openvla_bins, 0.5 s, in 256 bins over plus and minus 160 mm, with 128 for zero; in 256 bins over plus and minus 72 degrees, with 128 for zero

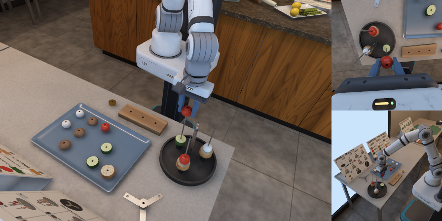R 69 0 731, -10 71 70, -87 -40 28, 34. Base. Camera 708, 10 -71 -70

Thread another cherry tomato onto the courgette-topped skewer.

128 133 131 128 128 128 72 128 128 128
